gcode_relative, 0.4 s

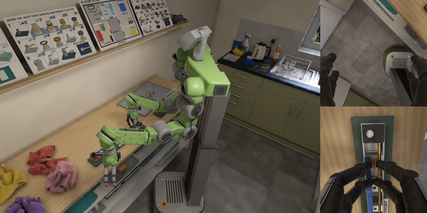R 415 -160 933, -2 1 -100, -76 64 2, 3, tips 18 -8 146, 18 11 147, -18 6 146, -18 -8 146. L 480 422 1146, 0 0 -100, 0 -100 0, 126, tips 18 74 147, 18 -74 147, -18 -74 147, -18 74 147. Base. Camera 311 1092 2068, -6 -80 -60, -100 4 5

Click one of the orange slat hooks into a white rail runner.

T1 G91 G1 X0.0 Y0.0 Z0.0 A0.0 B0.0 C0.0 S21.8
T1 M100 (thumb) 0.1 -10.4 1.0
T1 M100 (index) 0.0 8.4 -0.1
T1 M100 (middle) 0.0 10.4 0.3
T1 M100 (ring) 0.0 -9.4 0.3
